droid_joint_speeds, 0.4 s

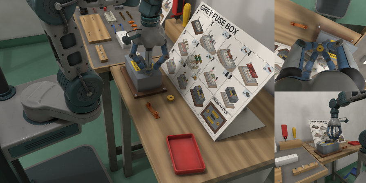R joints 47 -51 -15 119 1 76 -53, 427 -107 113, 0 0 -100, 56 83 0, 29, tips 0 -24 157, 24 0 157, 0 24 157, -24 0 157. Torso joints 455. Base. Camera 29 -737 633, 37 66 -65, 87 -49 0

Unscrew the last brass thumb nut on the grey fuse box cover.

[-0.30, 0.45, -0.13, 0.11, -0.01, 0.03, 2.07, 0.82, 0.000, 0.000, 0.000, 0.000, 0.000, 0.000, 0.000, 0.000, 0.000, 0.000, 0.000, 0.000, 0.000, 0.000, 0.000, 0.000]
